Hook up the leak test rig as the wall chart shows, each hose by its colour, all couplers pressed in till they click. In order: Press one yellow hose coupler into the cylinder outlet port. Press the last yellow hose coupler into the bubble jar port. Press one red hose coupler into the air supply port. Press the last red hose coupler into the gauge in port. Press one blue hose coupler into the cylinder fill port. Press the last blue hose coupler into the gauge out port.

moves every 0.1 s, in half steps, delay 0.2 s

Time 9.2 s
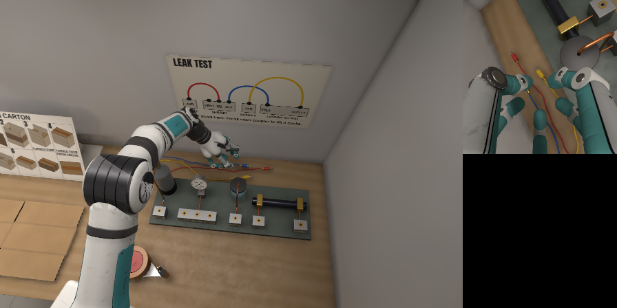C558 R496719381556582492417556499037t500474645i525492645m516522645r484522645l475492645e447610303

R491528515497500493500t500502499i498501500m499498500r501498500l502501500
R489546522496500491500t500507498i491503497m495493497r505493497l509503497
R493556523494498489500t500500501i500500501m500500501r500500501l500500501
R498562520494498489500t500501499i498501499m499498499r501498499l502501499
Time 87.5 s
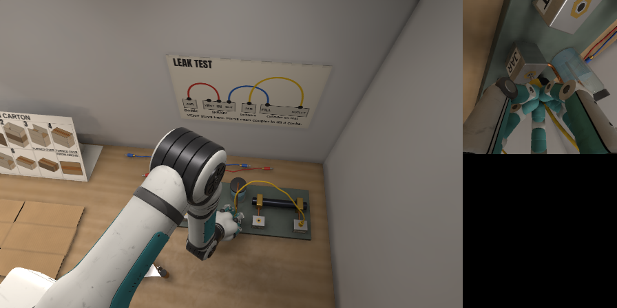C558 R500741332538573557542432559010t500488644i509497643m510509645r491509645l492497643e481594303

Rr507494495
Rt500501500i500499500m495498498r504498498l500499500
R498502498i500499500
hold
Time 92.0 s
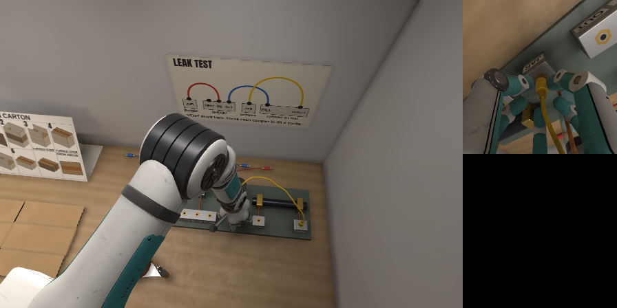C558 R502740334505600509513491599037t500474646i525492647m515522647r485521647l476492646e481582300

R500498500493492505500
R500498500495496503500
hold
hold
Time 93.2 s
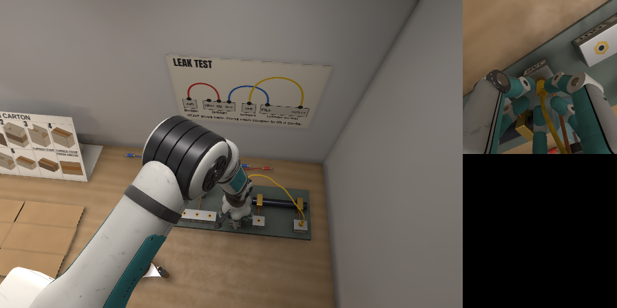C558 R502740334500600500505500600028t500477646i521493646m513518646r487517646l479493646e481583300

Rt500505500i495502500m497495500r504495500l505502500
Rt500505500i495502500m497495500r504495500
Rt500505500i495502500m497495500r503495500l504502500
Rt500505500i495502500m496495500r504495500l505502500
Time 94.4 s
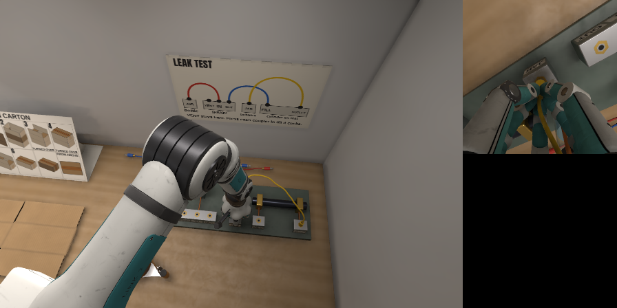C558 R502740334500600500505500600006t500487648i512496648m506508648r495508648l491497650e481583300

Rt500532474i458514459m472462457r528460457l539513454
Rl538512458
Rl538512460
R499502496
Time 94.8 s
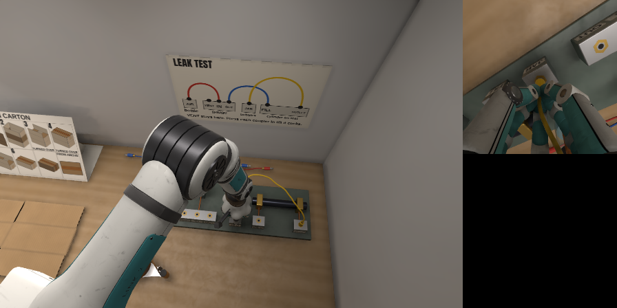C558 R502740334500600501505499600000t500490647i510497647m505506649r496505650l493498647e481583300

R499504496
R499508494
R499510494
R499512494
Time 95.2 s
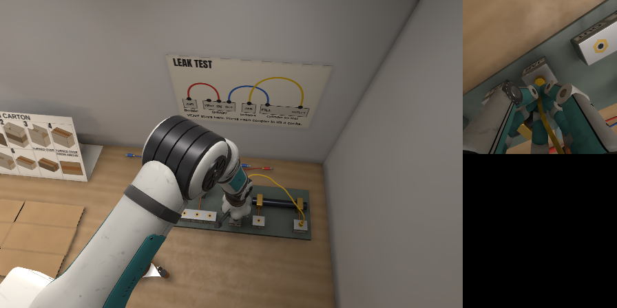C558 R502740334500600501505499600000t500490647i510497647m505506649r496505650l493498647e481583300

R499514494
R499516494
R499518494
R499516494
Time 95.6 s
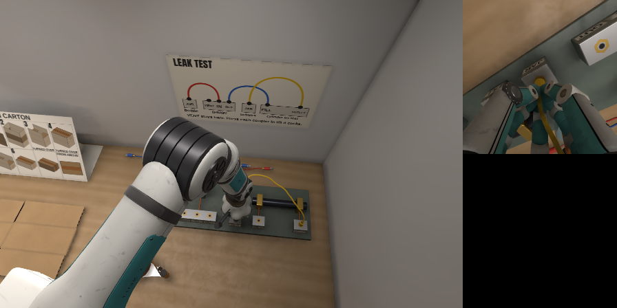C558 R502741334500600501505499600000t500490647i510497648m505506649r496505650l493498647e481584301

hold
hold
R499514494
R500516492
R500518492
R500520492
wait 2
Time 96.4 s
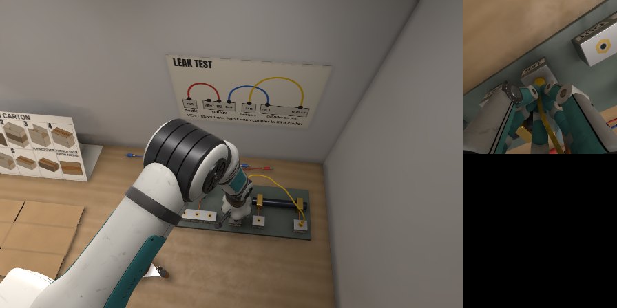C558 R502741334500600501505499600000t500490647i510497648m505506649r497505650l493498647e482585301

R498512489
R498506489t500532475i459513460m473464458r527462457l537512462
R498502491498500500500t500523483i468510473m479473472r520472471l527509474
Rt500504494i491503490m495493490r504494490l506502491
R500506492t500490499i508497498m506510497r491512498l489496499
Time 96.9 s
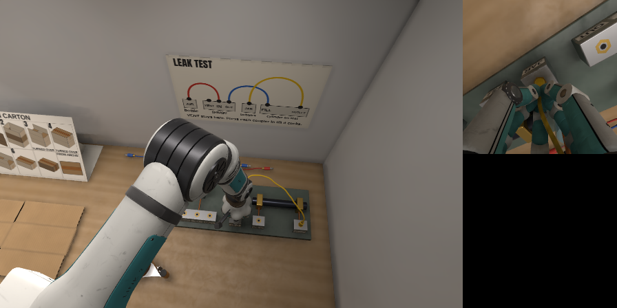C558 R502741334500600501505499600000t500490647i510497648m505506649r497505650l493498647e482585301

R500512492t500488500i511496500m509512498r489516500l486495501
R499516494t500488501i512496501m509513499r489514498l485495502
R498516498t500495501i508497502m508510501r494507500l492497502
R500508500i502499500m502503501r499501499l498499500
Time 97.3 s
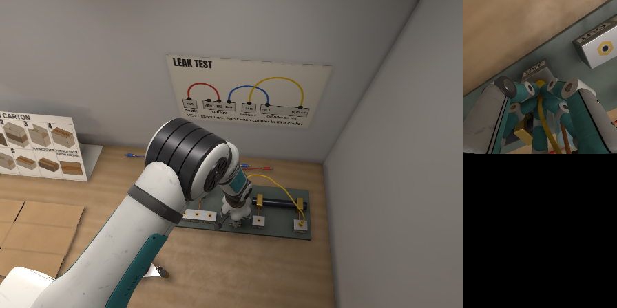C558 R502743334500600500505500600015t500482646i515495645m508512645r491512647l486495645e482585301

Rt500501500m500499501l501500500
Rm498498501r501498500
hold
Rm499499500
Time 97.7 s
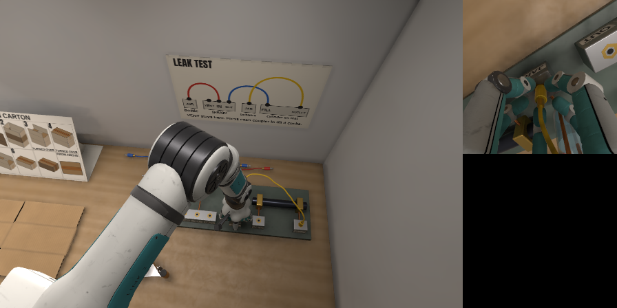C558 R502745334500600500505500600031t500477647i522493646m514520646r486519646l478493646e482588301

hold
Rt500502500i499501500m499498500r501499500l501501500
Rt500505500i495502500m497495500r503497500l504502500
Rt500508500i492503500m495493500r505494500l508503500
Rt500505500i490503500m497495500r506492500l509503500
Rt500505500i495501500m496495500r503496500l505501500
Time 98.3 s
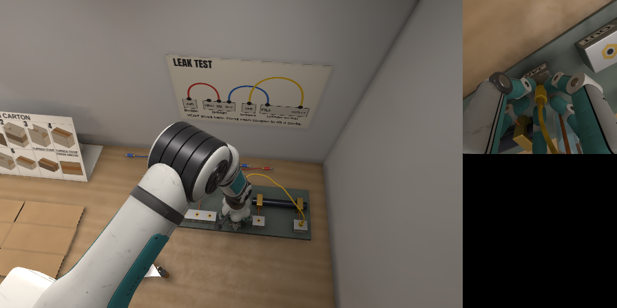C558 R502745334500600500505500600023t500481647i519494646m512516647r488516646l481494646e482588301

Rt500504500m499499499r503496500l505501500
R500500498t500503499i496501497m496495497r502497498l503501498
Rt500505496i491503494m494492493r505493494l508503494
Rt500506495i489504493m493490493r506492493l509503493
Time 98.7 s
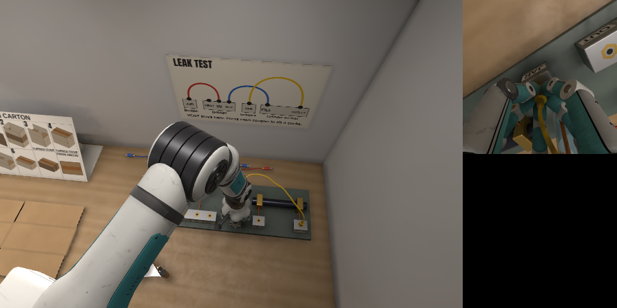C558 R502745334500600500505500600013t500486647i514495647m509512647r492511647l487496647e482588301

Rl508503495
Ri491503495m494492495r505493495
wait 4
R500496498
R500494498
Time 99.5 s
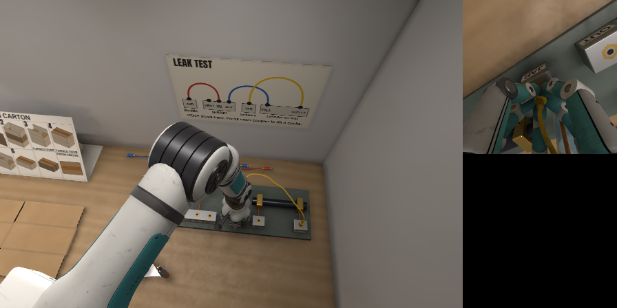C558 R502745334500600500505500600011t500487645i513496646m508511646r492510646l488496645e482588301

R502492498
Rt500507497i490504494m493490494r507492494l509503494
R502492498t500508496i488504493m492489492r508491493l511504493
Rt500509495i486505491m491487491r508490492l512504492
Ri486505492l512504493
R500492498
Rt500506497i490503494m493490494r506492495l509503495
R500496498t500502499i496501498m498497498r502497498l503501498
Rt500499500i501500500m500501500r500501500l499500500
R501492496m500501500
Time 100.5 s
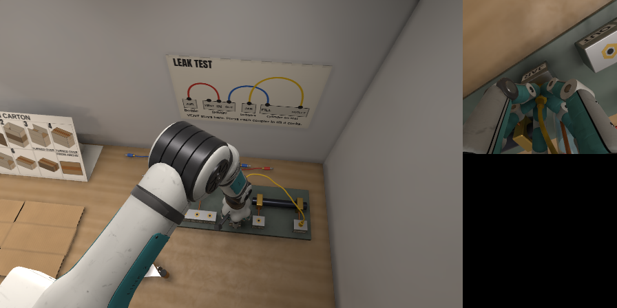C558 R502745334500600500505500600011t500487646i513496646m509511647r492511646l488496645e482588301

R501488496t500499500m500501500r500501500
R501482496i500500499m500500499r499501499l499500499
R499474496t500497500i502499499m502502499r498502500l497499500
R500460492t500493500i507497499m505505499r496506500l493497500
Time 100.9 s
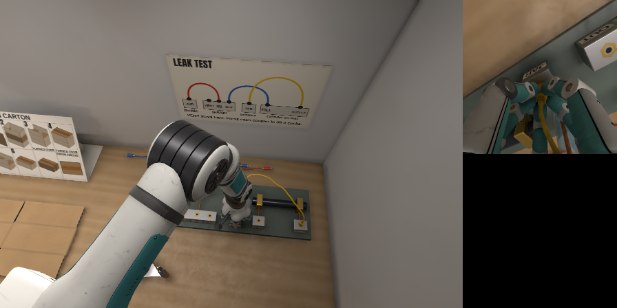C558 R502744334500600500505500600015t500485646i515495647m510514647r492512646l487496645e482587301

R498452487t500489500i510496500m506508500r494509501l489496501
R499450485r494508501
R497452485i505498501l493498501
R493454482t500498501
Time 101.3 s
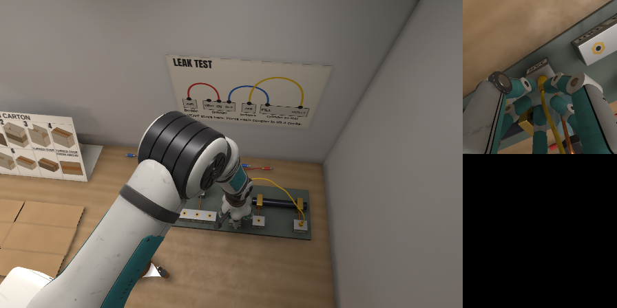C558 R502734332500600500505500600032t500475646i523492646m514520646r486519646l478493645e481577298

R492454476
R489456471
R486458469
R483460464
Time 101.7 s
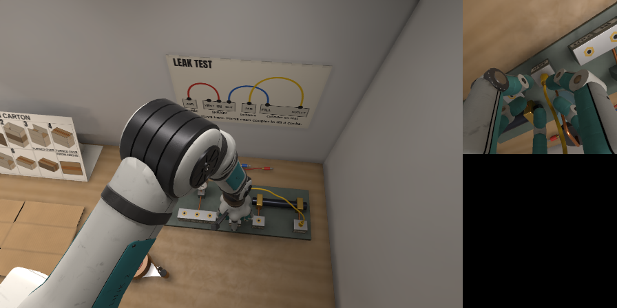C558 R501725328500600501505499600037t500473647i525492646m515521646r484522646l475492646e479569296

R483462462
R486470469
R488480477
R493490486
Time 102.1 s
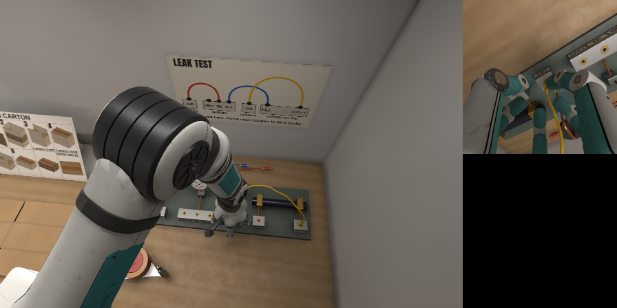C558 R497717321500600501505499600037t500473647i525492646m516521646r484522647l475492646e477560291

hold
hold
hold
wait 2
R494482499500492500500
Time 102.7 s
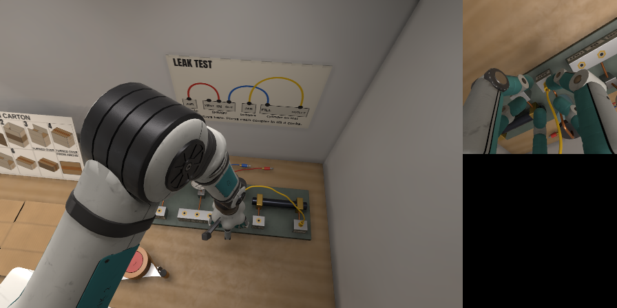C558 R496715319500600500505500600037t500473647i525492646m516521646r484522647l475492646e476557289

R486466499500484498500i500501500r501499500l501500500
R477450502499474496500
R471440504499468496500t500501499i499501500m499499500
R472438507499464494500t500504499i497501499m498497499r502497499l502501499
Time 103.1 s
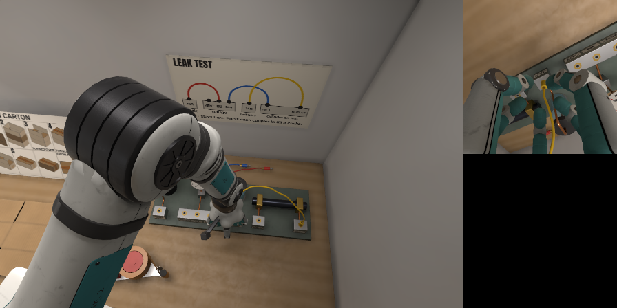C558 R494711319501600500497500600037t500473647i525492646m515521646r485521647l475492646e474554288

R474442507499464494500t500507498i492502497m495493497r505494497l507502497
R476446508497464493500t500499500i499500500m500499500r500499500l500500501
R476450509495464493500t500502499i496501498m497496498r503496498l504501499
R479458514497464493500t500497501i503499502m502503502r498503502l497499502
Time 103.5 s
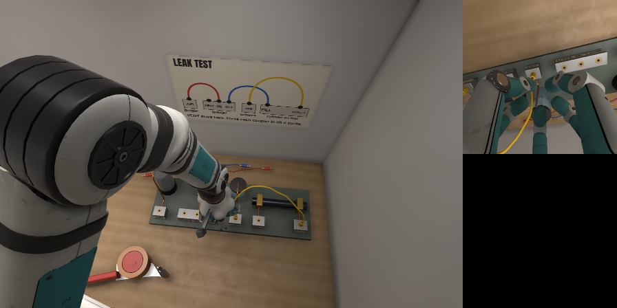C558 R488698321506600500470501595027t500478645i521493645m513517645r487518645l479493645e465544283

R486464520497464493500t500499501
R491466533498464491500l498499501
R495466546500466490500
R501466559500466490500
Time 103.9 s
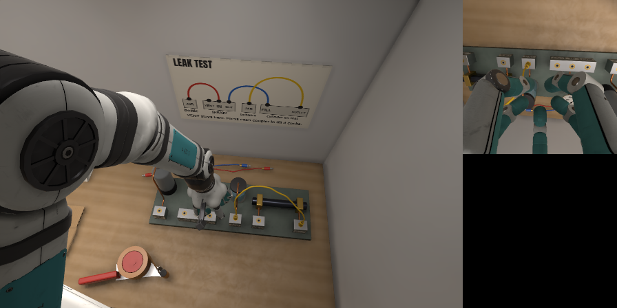C558 R484688326512599500443507582032t500475647i523493646m514519646r486519647l477493646e457538280

R505468566500466488500
R512474576503466486500
R516478583501466486500
R521484580499468485500
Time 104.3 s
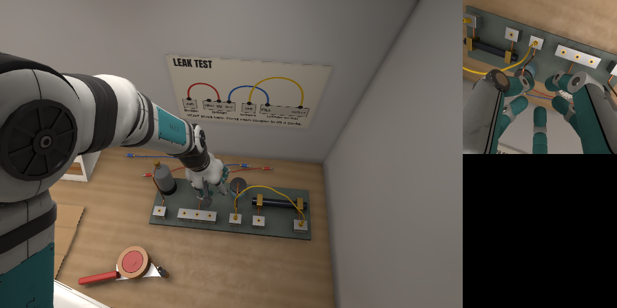C558 R484682339520598504427512567033t500475647i523493647m514520647r486520647l477492646e454537280

R525490572497468483500
R530498567496468481500
R534502566496468481500
R538504565494470480500
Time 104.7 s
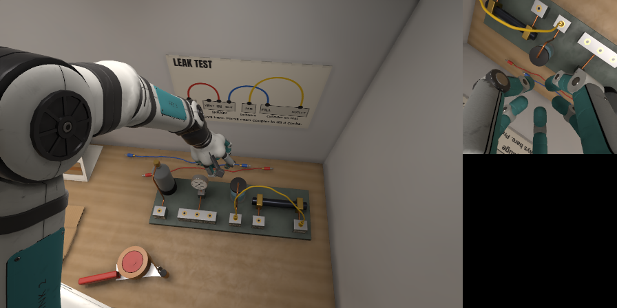C558 R491680358531595508414524544033t500475647i523493647m514520647r486520647l477492646e453544288

R545506564492472480500
R549510563492472478500
R555514562492474478500
R560520559491476476500
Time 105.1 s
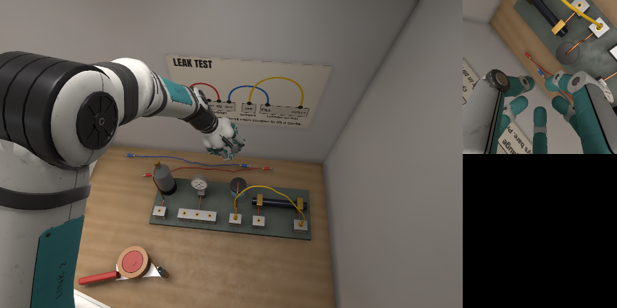C558 R499681371541591510411537525033t500475647i523493647m514520647r486520647l477492646e454551294

R565524554491478476500
R564530549490482478500
R561532545492484480500
R552528535495488483500
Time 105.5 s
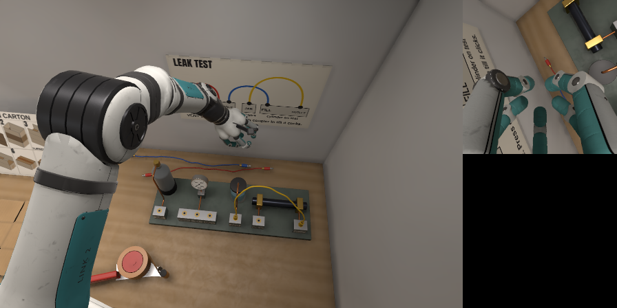C558 R514687386555583510417555504033t500475647i523493647m514520647r486520647l477492646e458568305

R540518522496492487500
R523508509500496492500
hold
hold
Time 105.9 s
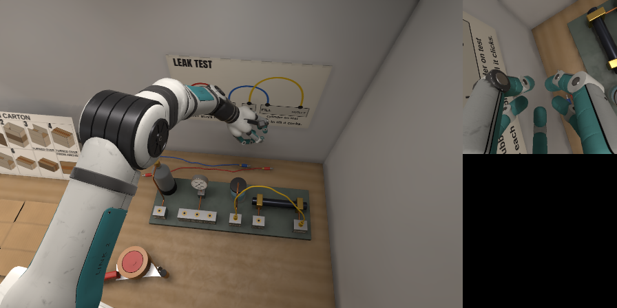C558 R522691392562578511422562496033t500475647i523493647m514520647r486520647l477492646e460577308

hold
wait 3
R503498496
hold
hold
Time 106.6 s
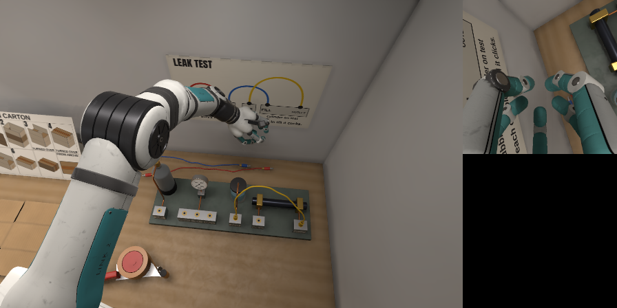C558 R523691392562577512422563497033t500475647i523493647m514520647r486520647l477492646e460578308

R501498496
hold
R501500496
R501510496e502514500
R501522496e502528500
R501534496e502540500
R500542498e502546502
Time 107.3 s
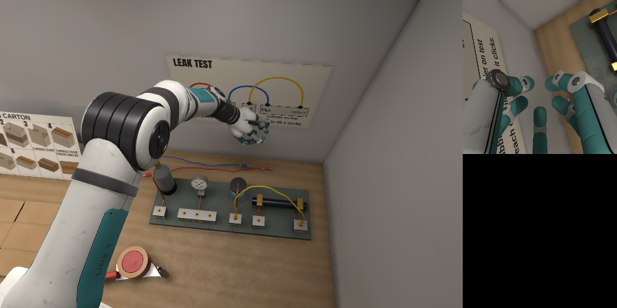C558 R523693391562577512422563497033t500475647i523493647m514520647r486520647l477492646e460581309

R500548498e501550504
R502544498e502546502
R501536496e502542500
R501534496e500540500
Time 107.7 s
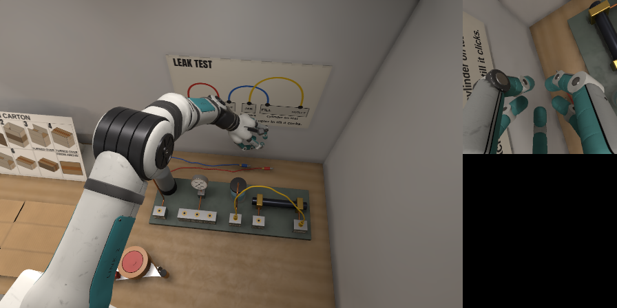C558 R523703391562577512422563497033t500475647i523493647m514520647r486520647l477492646e460590309

R501534496e500540500
R502536498e502542500
R502536498e502542500
R501534496e500540500
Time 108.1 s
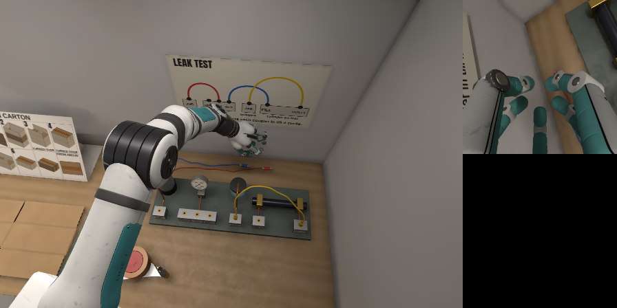C558 R523710391562577512422563497033t500475647i523493647m514520647r486520647l477492646e460596309

R501536496e500542500
R500540498e500546500
R500542498e502548502
R501538496e500542500
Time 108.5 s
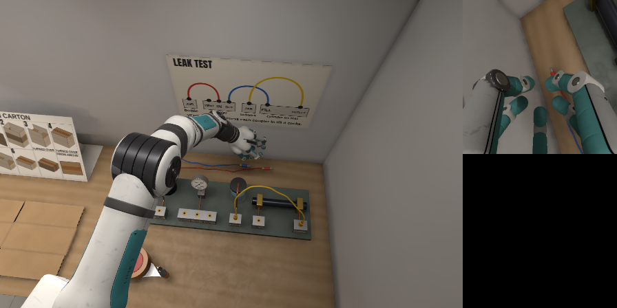C558 R523720391562577512422563497033t500475647i523493647m514520647r486520647l477492646e460607309

R501536496e500542500
R500538498e502544500
R500536498e502542500
R500526498e500536498
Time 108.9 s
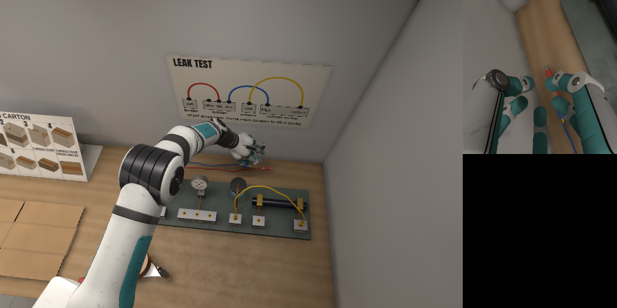C558 R523729391562577512422563497033t500475647i523493647m514520647r486520647l477492646e460616309

R501514496
hold
hold
hold
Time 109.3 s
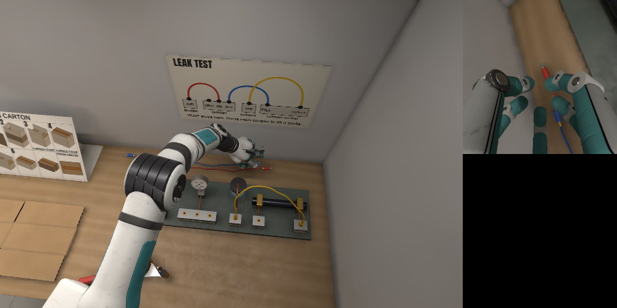C558 R523734391562577512422563497033t500475647i523493647m514520647r486520647l477492646e460620309

hold
hold
R504512501
R509528504
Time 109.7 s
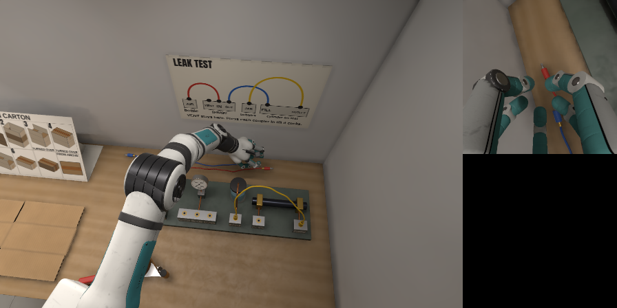C558 R523734391562577512422563497033t500475647i523493647m514520647r486520647l477492646e460620309

R515544505
R517554505500498500500
R519558506
R523554509
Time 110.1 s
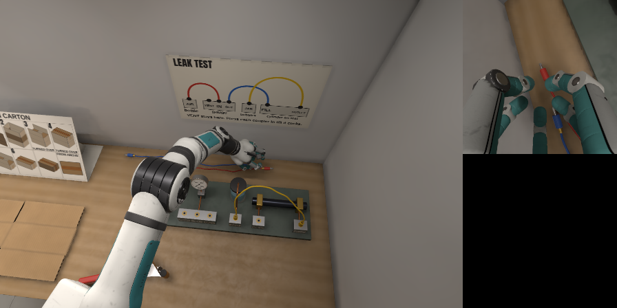C558 R525741393562577511422563497033t500475647i523493647m514520647r486520647l477492646e461626310

R526550511
R531546510
R527536505
R518526502
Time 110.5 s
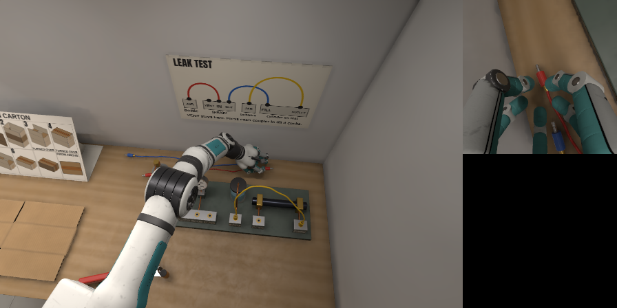C558 R531754395562577512422563496033t500475647i523493647m514520647r486520647l477492646e465643312

R508512500
hold
R500498498
hold
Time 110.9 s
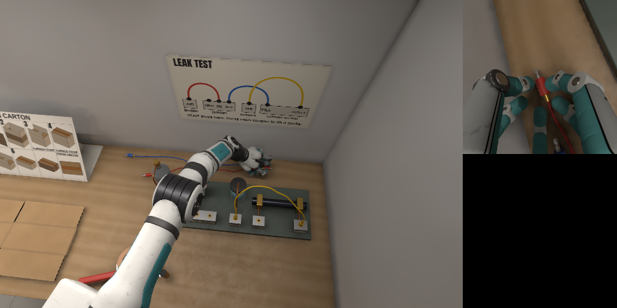C558 R533758396562577512422563496033t500475647i523493647m514520647r486520647l477492646e466648312

R500500498
hold
R502502498
R504504499
R505508497
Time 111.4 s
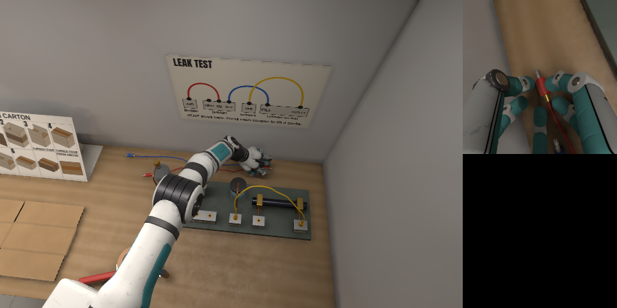C558 R533758396562577512422563496033t500475647i523493647m514520647r486520647l477492646e466649312

R506508499
R506508499
R507506497
R505504497
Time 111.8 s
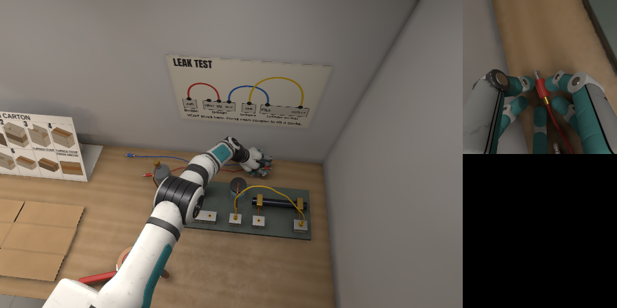C558 R535761396562577512422563496033t500475647i523493647m514520647r486520647l477492646e466652311

hold
Rm501503501
hold
hold
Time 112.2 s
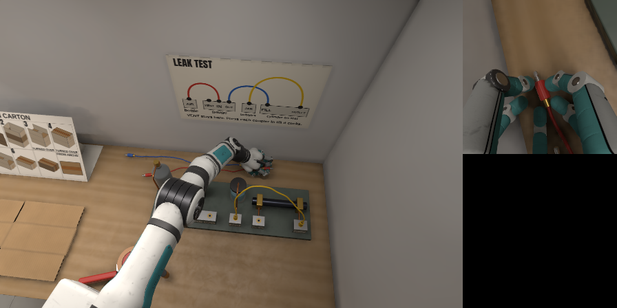C558 R535761396562577512422563496031t500475647i523493647m514518646r486519647l477492646e467653311

R503502496t500504500i497501500m499500501r502498500l503501500
Rt500503498i496501498m498499499r502497498l504501498
Rt500506497i491503496m495495497r505493496l508503496
R503502496t500508496i488504494m493492495r507490494l511504494
Rl509503496
Rr505494497
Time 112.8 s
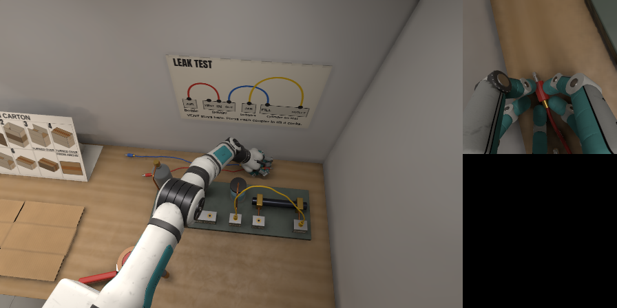C558 R535762396562577512422563496019t500482644i515495643m511513644r489514644l484495643e467654311

hold
Rt500501500r505497498
Rm495497498
Rt500501500l502501500
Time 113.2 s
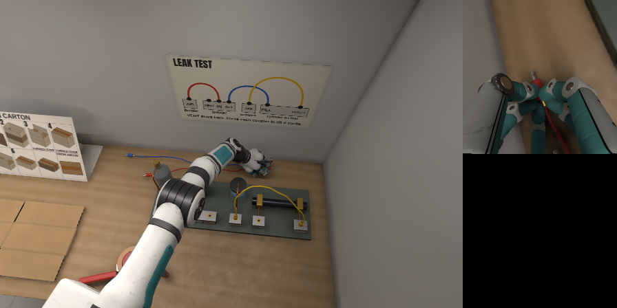C558 R535762396562577512422563496013t500485643i510496641m510510643r490510643l489496641e467654311

Rt500501500i498501500
Rt500502500r505497498
Ri498501499l502501499
Rt500502499i497501499m494496497r506496497
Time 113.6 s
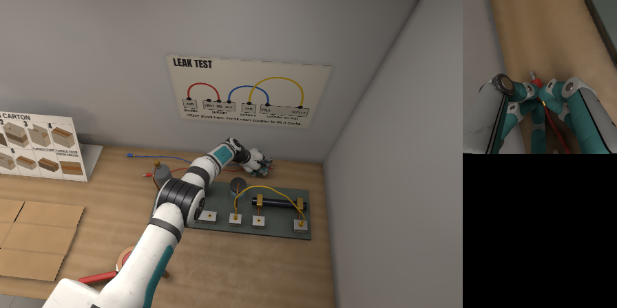C558 R535762396562577512422563496012t500486643i510496642m510510643r490510643l490496642e467654311

Rt500502499l503501499
Rt500500501i500500501m496499499r504499499l499500501
Rt500502499i498501499m495497497r506497497l502501499
Rt500503499i497502499m494496497r506496497l503502499
